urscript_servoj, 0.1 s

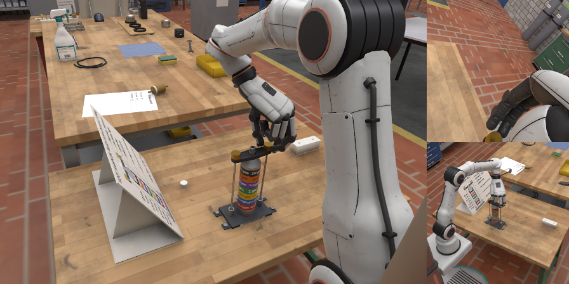R joints 1 20 93 -64 116 100, 532 -114 249, 0 0 -100, -71 -71 0, 22, tips 21 44 176, 34 88 178, 9 88 178, -14 57 93, -30 56 84. Torso joints 505. Base. Camera -100 295 725, 78 -30 -55, -34 -94 3
servoj([0.0093, 0.3482, 1.6229, -1.1212, 2.0256, 1.7467])
rq_move(213)
set_thumb([0.021, 0.044, 0.176])
set_index([0.034, 0.088, 0.178])
set_middle([0.009, 0.088, 0.178])
set_ring([-0.014, 0.057, 0.093])
set_little([-0.030, 0.056, 0.084])
set_torso([0.505])
set_base([0.000, 0.000, 0.0000])

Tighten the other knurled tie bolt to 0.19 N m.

rq_move(223)
set_thumb([0.021, 0.045, 0.176])
set_index([0.034, 0.085, 0.178])
set_middle([0.009, 0.086, 0.178])
